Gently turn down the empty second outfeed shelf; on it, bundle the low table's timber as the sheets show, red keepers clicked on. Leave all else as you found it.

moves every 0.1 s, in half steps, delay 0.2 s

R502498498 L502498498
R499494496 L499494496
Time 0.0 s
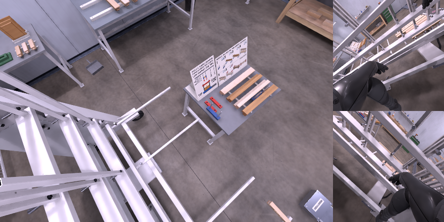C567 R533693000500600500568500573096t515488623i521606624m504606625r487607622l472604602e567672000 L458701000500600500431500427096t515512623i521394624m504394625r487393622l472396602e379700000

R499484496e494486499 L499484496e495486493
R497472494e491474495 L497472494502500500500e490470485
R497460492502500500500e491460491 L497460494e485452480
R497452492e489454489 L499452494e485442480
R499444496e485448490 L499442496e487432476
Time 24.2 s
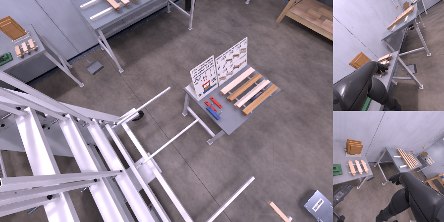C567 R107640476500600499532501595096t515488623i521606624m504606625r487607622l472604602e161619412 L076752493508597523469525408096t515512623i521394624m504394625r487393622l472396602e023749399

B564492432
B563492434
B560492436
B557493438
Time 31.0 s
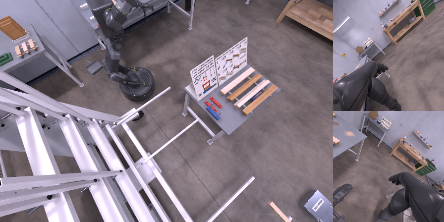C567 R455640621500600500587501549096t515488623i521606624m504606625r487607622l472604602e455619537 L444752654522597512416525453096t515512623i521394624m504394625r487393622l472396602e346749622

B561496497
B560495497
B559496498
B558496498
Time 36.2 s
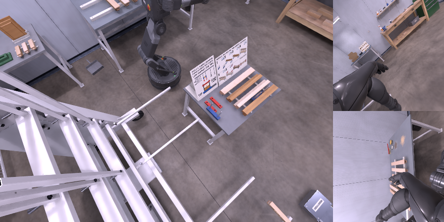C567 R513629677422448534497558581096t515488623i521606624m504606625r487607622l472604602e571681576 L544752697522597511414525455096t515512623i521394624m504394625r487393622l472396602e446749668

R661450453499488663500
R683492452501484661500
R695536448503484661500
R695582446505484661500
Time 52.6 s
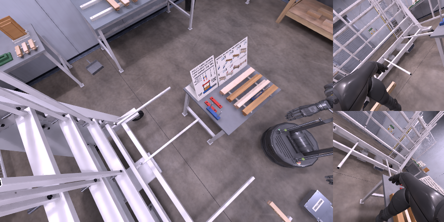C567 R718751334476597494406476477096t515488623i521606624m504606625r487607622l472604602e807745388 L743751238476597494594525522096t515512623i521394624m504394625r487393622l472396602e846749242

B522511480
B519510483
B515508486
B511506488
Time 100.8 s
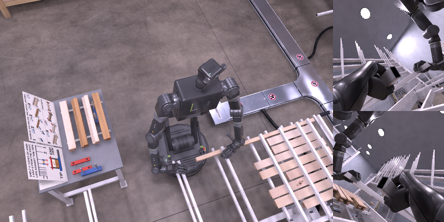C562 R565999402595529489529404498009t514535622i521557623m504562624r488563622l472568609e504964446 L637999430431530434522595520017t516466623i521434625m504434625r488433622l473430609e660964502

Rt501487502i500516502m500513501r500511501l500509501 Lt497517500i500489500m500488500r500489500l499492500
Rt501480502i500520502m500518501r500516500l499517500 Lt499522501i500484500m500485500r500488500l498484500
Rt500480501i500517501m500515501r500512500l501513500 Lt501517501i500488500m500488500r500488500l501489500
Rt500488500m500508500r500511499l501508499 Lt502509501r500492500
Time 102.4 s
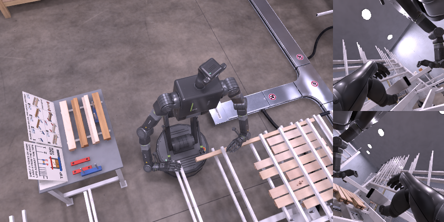C562 R549999404594531489531405497060t515509624i521584625m504584625r488585622l472587609e488960453 L649999441432531434523595521060t515491624i521416625m504416625r488415622l473413609e667960514

R447476481500550500500 L549476519503448496500e474484594
R447476476498554501500 L552476516504444498500
R451478475498554501500 L552476513504444498500
R452478474499554503500 L551478509504444498500
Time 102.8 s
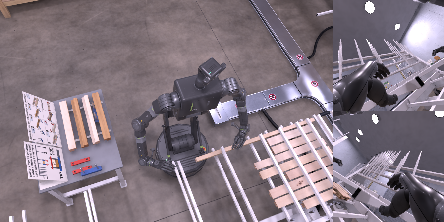C562 R538999400586533462530405487060t515509624i521584625m504584625r488585622l472587609e479957466 L660999445456534417516594530060t515491624i521416625m504416625r488415622l473413609e667956532

R452478474501552502500 L548478508504444498500
R452476474500552500500 L548478508504444498500
R453478471498554501500 L551476509504444498500
R460478470499554503500 L549478506503446496500
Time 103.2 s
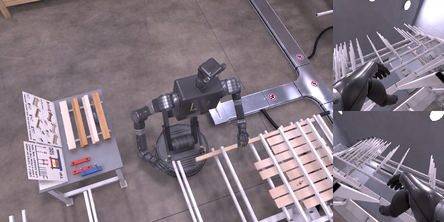C562 R527999394567534434525406478060t515509624i521584625m504584625r488585622l472587609e477956481 L671999446489537408504593536060t515491624i521416625m504416625r488415622l473413609e658953546

R467480467499552503500 L544480499505446496500
R479478464502550504500 L539482488507446497500
R491476458504550505500 L533482476511448499500
R517470443518540509500 L524480442523460502500
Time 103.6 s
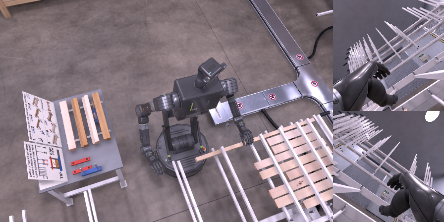C562 R518996386536534413517406470060t515509624i521584625m504584625r488585622l472587609e487958495 L683997447528540413491592539060t515491624i521416625m504416625r488415622l473413609e639955552

R547464425534530515500 L514478407540474505500
R572458413546522518500 L500476378550484507500
R588456410548518517500 L490478366551486509500
R584446421548512517500 L484464373549494510500
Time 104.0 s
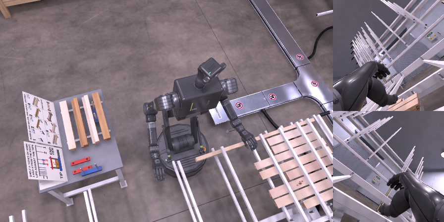C562 R523990373512553416515415449060t515509624i521584625m504584625r488585622l472587609e501963498 L686994433544559432479580556060t515491624i521416625m504416625r488415622l473413609e626961543

R564436439543502515500 L487446398544504510500
R536416463539484513500 L495416434536520512500
R515404484533468509500 L498398468527534516500
R499394498532456507500 L499382489522544518500
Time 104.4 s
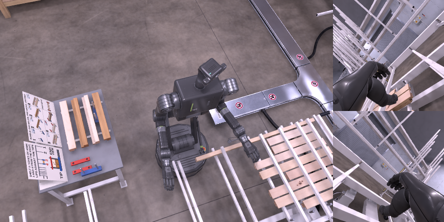C562 R536979361504576435522436426060t515509624i521584625m504584625r488585622l472587609e510968485 L684985413538579452476559577060t515491624i521416625m504416625r488415622l473413609e629968525

R495392503532454507500 L496378497522548518500
R489390501532452507500e347408371 L499374498522548518500
R488392497531454505500 L501372497523548520500e677402472
R488406497529460504500 L501388497519542517500
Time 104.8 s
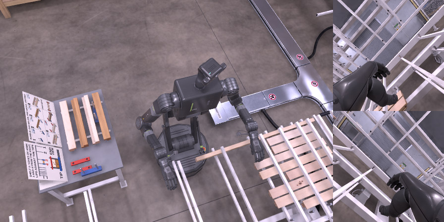C562 R536962362515587453544451424060t515509624i521584625m504584625r488585622l472587609e485961469 L683965412518588455492546588060t515491624i521416625m504416625r488415622l473413609e658962527

R490428498521470503500 L502412499516532515500
R493454499513480500500 L501446502509520509500
R497474499506490499500 L502470504504510505500
hold
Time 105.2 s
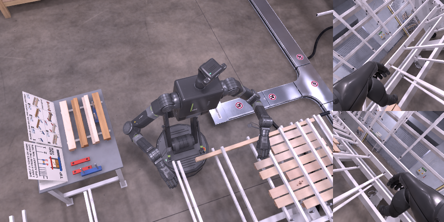C562 R534945363522594473564466431060t515509624i521584625m504584625r488585622l472587609e465941447 L682944412498594465513535593060t515491624i521416625m504416625r488415622l473413609e688943520

hold
hold
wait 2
R498498501
R497496504
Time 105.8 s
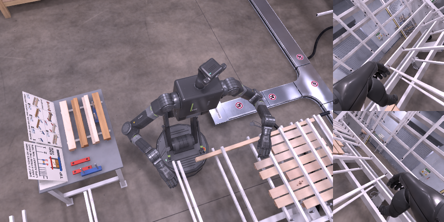C562 R534944363522594474565466432060t515509624i521584625m504584625r488585622l472587609e464940446 L682943413497594466514534593060t515491624i521416625m504416625r488415622l473413609e689942520

R494496505 L503500501
hold
hold
hold
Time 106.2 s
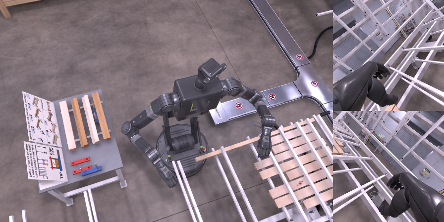C562 R533943364522594474565466432060t515509624i521584625m504584625r488585622l472587609e464939447 L682943413497594466514534593060t515491624i521416625m504416625r488415622l473413609e689942520

hold
Rt500499500i500502501m500501500
Rt500493500i501508501m500506500r500491499l501495501
Rt500485500i502516500m501513501r501468484l503476498
R500498500t500482499i503516499m502518500r502457459l507454478
Rt500486498i502510499m502516499r502470452l506459458
Ri501506498m501509499r501488467l503479458
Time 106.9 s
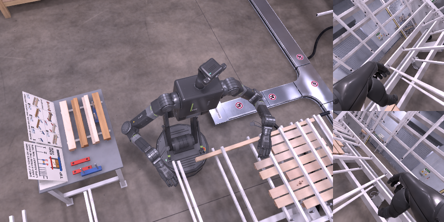C562 R533943364522594474565466432083t515498625i522597626m505594626r488561612l474569609e464939447 L682944413497594466514534593060t515491624i521416625m504416625r488415622l473413609e689942520

Rr501498488l500498477
Ri500502499r500500498l499503491
Rr500500498l500501496
Rr500501495l501500497
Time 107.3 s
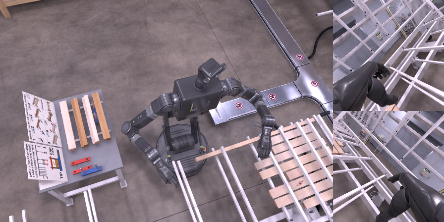C562 R533943364522594474565466432096t515488623i524602625m506606625r490539571l479538564e463939447 L682943413497594466514534593060t515491624i521416625m504416625r488415622l473413609e689942520

Rl501500498
R487500495503502501500r500500498
R465500488504506503500
R434500478504510505500t500511502i500497500m500494500
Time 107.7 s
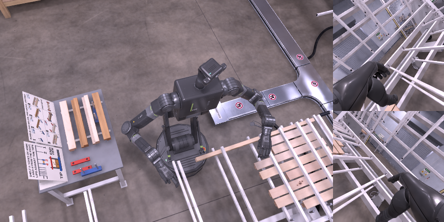C562 R533943364522594474565466432096t515488623i523602626m506606625r490540566l479539560e463939447 L682943413497594466514534593060t515491624i521416625m504416625r488415622l473413609e689942520

R405504472503516507500t500517502i500491500m500489500
R383508471503520507500t500516501m500488500
R372512476506520508500t500511500i500495498m500488500
R372514485506520508500t500510500i500494499m500488500
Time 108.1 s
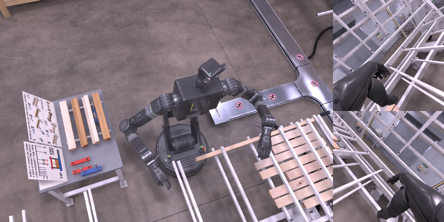C562 R519944360517595475560470426080t515501625i523594627m506598625r490540566l479539560e460936449 L682944413497594466514534593060t515491624i521416625m504416625r488415622l473413609e689942520

R373520493506520508500t500507500i500490500m500488500e490500536
R375528501506520508500t500505500i501488500m500489500
R376534505507518506500t500503500i501495500m500495500
R379540510507518506500t500503500i500495500m500496500
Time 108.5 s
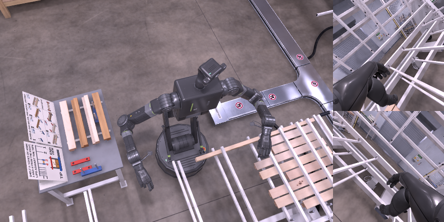C562 R493947358510597477551475417057t515512625i523584626m506583625r490540566l479539560e457934456 L682943413497594466514534593060t515491624i521416625m504416625r488415622l473413609e689942520

R382548518505518506500t500503500
R389556523506516508500r500500499
R395566525506516508500t500511498i500494499m500494499r500500498l500500498
R403574528507514506500t500501500i500499500m501500500r500501500l500499500
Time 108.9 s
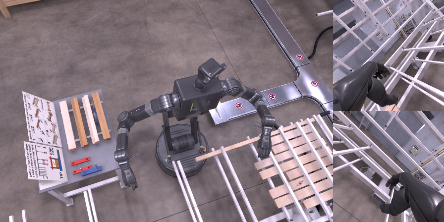C562 R466957362503598481540481410047t515516625i524578626m506577625r490540566l479539560e457936465 L682943413497594466514534593060t515491624i521416625m504416625r488415622l473413609e689942520

R410582529506514504500t500498500i500501500m500502500l500500501
R426580526504512505500r500500501l500500501
R449568518502508504500m500501500
R474546510501504502500
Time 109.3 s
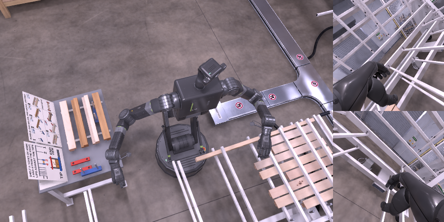C562 R448973367499599485532486406045t515517624i524577625m506577625r490540566l479539560e458939470 L682943413497594466514534593060t515491624i521416625m504416625r488415622l473413609e689942520

R491526504501502502500
hold
R502502499
hold
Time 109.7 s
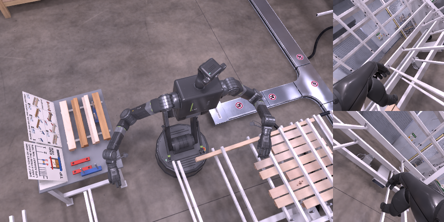C562 R444980369498599485530486406046t515516624i524577625m507577625r490540566l478539560e460941471 L682943413497594466514534593060t515491624i521416625m504416625r488415622l473413609e689942520

hold
hold
hold
R504496498
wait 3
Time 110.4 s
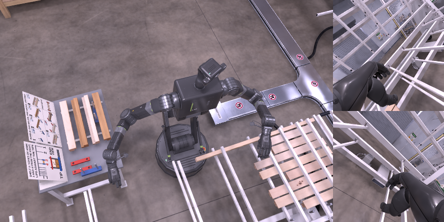C562 R445980369498599485530486406046t515516624i524577625m507577625r490540566l478539560e460941471 L682943413497594466514534593060t515491624i521416625m504416625r488415622l473413609e689942520

R502498499
B495496500
B486489501
B475480501
B466473502
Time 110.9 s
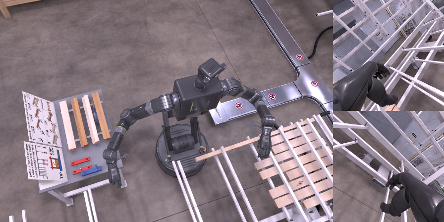C562 R445979369497599485530487406046t515516624i524577625m507577625r490540566l478539560e459941471 L682944413497594466514534593060t515491624i521416625m504416625r488415622l473413609e688942521

B458467502
L493496503500500500500 B452463503
B449461503
R504498498 B447459503
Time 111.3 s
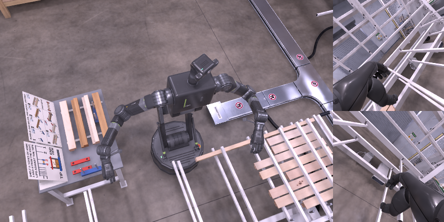C562 R428980380498599485531487406046t515516624i524577625m507577625r490540566l478539560e440941484 L665943425497594466513534593060t515491624i521416625m504416625r488415622l473413609e669942534

B450461502
B454464502
B459468502
B465473502
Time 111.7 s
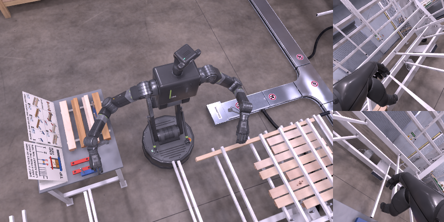C562 R406980394498599485532486406046t515516624i524577625m507577625r490540566l478539560e418941498 L643943441497594466512534593060t515491624i521416625m504416625r488415622l473413609e646942550

B475481502
B486489501
hold
hold
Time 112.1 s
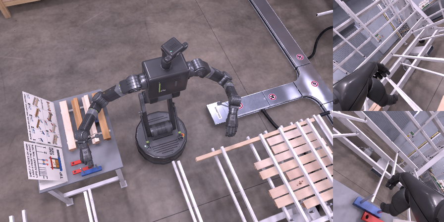C562 R394980402498599485532486406046t515516624i524577625m507577625r490540566l478539560e407941504 L630943451498594466512534593060t515491624i521416625m504416625r488415622l473413609e636942557

hold
hold
hold
hold
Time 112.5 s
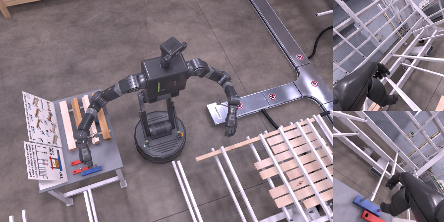C562 R394979402498599485532487406046t515516624i524577625m507577625r490540566l478539560e406941505 L630944450497594466512534593060t515491624i521416625m504416625r488415622l473413609e634942558

L500498500
hold
hold
R505524487
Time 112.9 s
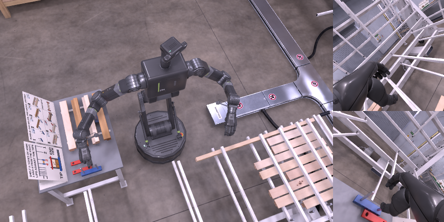C562 R393980403498599485532486406046t515516624i524577625m507577625r490540566l478539560e406941505 L629943451497594466512534593060t515491624i521416625m504416625r488415622l473413609e634942558

R507546477
R506544480
R503522488
hold
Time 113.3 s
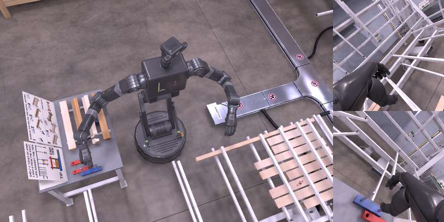C562 R394985400498599485532487406046t515516624i524577625m507577625r490540566l478539560e408943502 L629943451497594466512534593060t515491624i521416625m504416625r488415622l473413609e634942558

hold
hold
R503538501
R503580501
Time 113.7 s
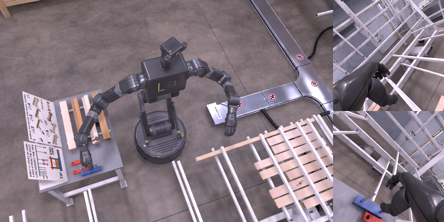C562 R394987400498599485532487406046t515516624i524577625m507577625r490540566l478539560e408943502 L629943451497594466512534593060t515491624i521416625m504416625r488415622l473413609e634942558

R504610503499500498500
R502610499
R500612500
R499606498
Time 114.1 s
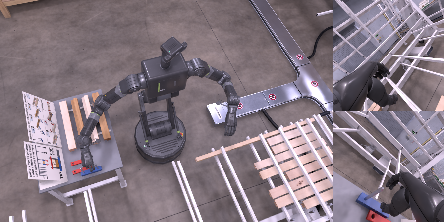C562 R394999400499599485532486406046t515516624i524577625m507577625r490540566l478539560e414948499 L629943451497594466512534593060t515491624i521416625m504416625r488415622l473413609e634942558

R500590500
R503568501
R503540501
R503516501t500503500i500497500m500497500
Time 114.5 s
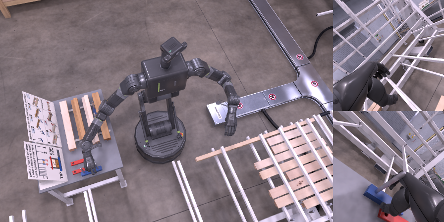C562 R394999400499599485532486406046t515516624i524577625m507577625r490540566l478539560e419951492 L629943451497594466512534593060t515491624i521416625m504416625r488415622l473413609e634942558

R502502499t500505500i500495500m500495500
Rt500505500i500495500
Rt500504500i500495500m500495500
Rt500504500i500495500m500495500
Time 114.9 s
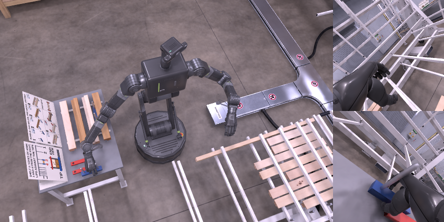C562 R394999400499599485532486406041t515519624i524575625m507575625r490540566l478539560e421952490 L629943451497594466512534593060t515491624i521416625m504416625r488415622l473413609e634942558

Rt500504500i500495500m500495500
R500498500t500504500i500495500m500495500
Rt500501500i500495500m499500500
Rt501511497i499495498m500495498r500500499l500500499
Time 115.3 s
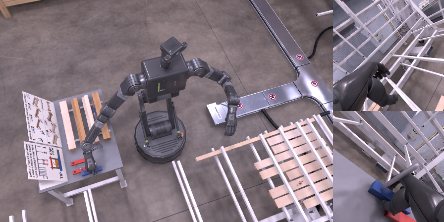C562 R394999400499599485532486406030t515523624i524568625m507569625r490540566l478539560e421952489 L629943451497594466512534593060t515491624i521416625m504416625r488415622l473413609e634942558

Rt502523493i498489496m499489495r500500497l501500497
Rt503532488i498485494m499485493
Rt503530489i498484495m499485494r500500497l501501497
Rt503530489i498484495m500485494r500500497l501500497
Rr500500497l500500498
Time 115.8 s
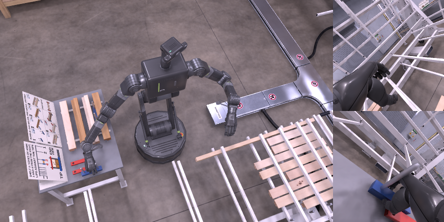C562 R394999400499599485532486406026t515527624i523567625m506567624r490540564l479539557e421952489 L629943451497594466512534593060t515491624i521416625m504416625r488415622l473413609e634942558

Rr500500497l500500498
hold
Rr500501497l500501498
hold
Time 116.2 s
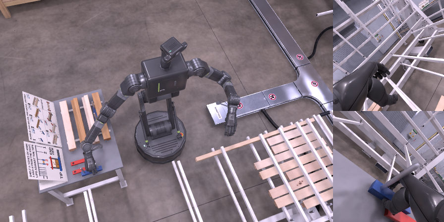C562 R394999400499599485532486406026t515527624i523567625m507567625r490540560l479540554e421952489 L629943451497594466512534593060t515491624i521416625m504416625r488415622l473413609e634942558

hold
R502492499r500501498l500501499
R500482500
R500452500
R499420498r499502499l500501499
R505394496499498503500
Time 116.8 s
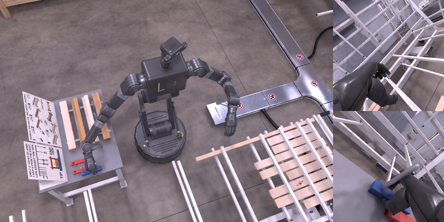C562 R394999400499599485532486406026t516526624i523567625m507567624r490541556l478541552e420952492 L629943451497594466512534593060t515491624i521416625m504416625r488415622l473413609e634942558

R515384491499496503500
R540386477500488500500
R568394461500480500500
R591410449500474500500
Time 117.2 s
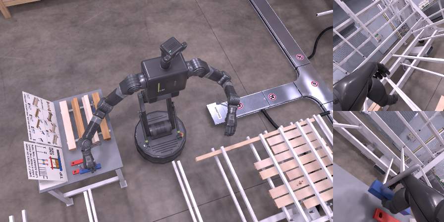C562 R394999399498599484533486407026t516526624i523566625m507567624r490543556l478542551e414949498 L629943451497594466512534593060t515491624i521416625m504416625r488415622l473413609e634942558

R603422441501470502500
R611434444501468502500
R615440448500466500500
R622448454500466500500
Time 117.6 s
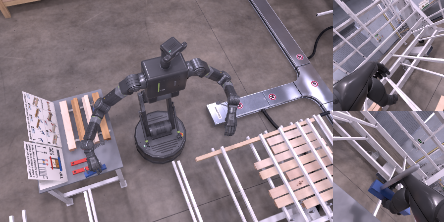C562 R412989389501599485550487414026t516526624i523566625m507567624r490543556l478542551e411944489 L629943451497594466512534593060t515491624i521416625m504416625r488415622l473413609e634942558

R624452457500466500500t501530488
R629456464500466500500
R631460469500464500500
R633464477500464500500
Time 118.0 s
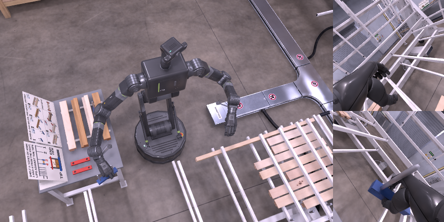C562 R433981380503599486566488426026t516526624i523566625m507567624r490543556l478542551e414942480 L629943451497594466512534593060t515491624i521416625m504416625r488415622l473413609e634942558

R632470484500466500500
R634472490498466501500
R637476495498464501500
R636478502500464500500
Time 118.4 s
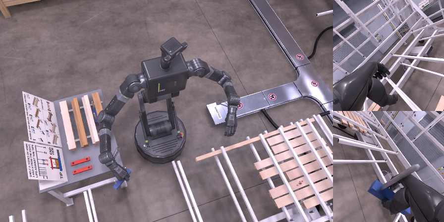C562 R462974375506599488583488446025t515526624i523566625m507567624r490543556l478542551e424942464 L629944451497594466512534593060t515491624i521416625m504416625r488415622l473413609e634942558

R636480511500466500500
R635480520500466500500
R632480526498466501500
R631482534500464500500
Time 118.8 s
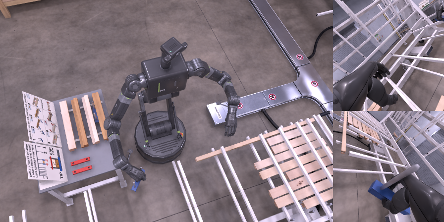C562 R485972375508599490593489465025t515526624i523566625m507567625r490543556l478542551e434942456 L630944451497594466512534593060t515491624i521416625m504416625r488415622l473413609e634942558

R630486541500464500500
R629492548500464500500
R627494555497464499500
R625494563497464499500
